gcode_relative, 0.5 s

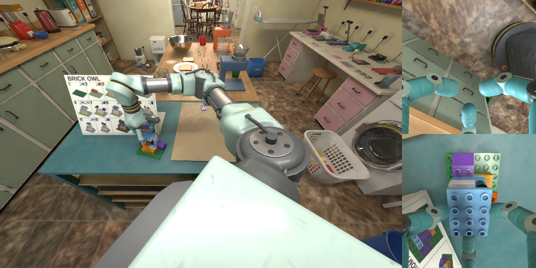R 508 -225 963, 3 2 -100, 15 99 2, 47, tips 0 -34 146, 30 18 147, -21 13 147. L 361 426 1093, -1 0 -100, 21 -98 0, 27, tips 0 22 133, 18 -11 133, -18 -10 133. Base. Head -54 50. Camera 71 -61 1434, 38 -52 -77, -81 -59 0

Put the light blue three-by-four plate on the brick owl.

T1 G91 G1 X0.1 Y-0.4 Z-2.9 A0.0 B0.0 C0.0 S32.1
T2 G91 G1 X0.0 Y0.0 Z0.0 A0.0 B0.0 C0.0 S26.6
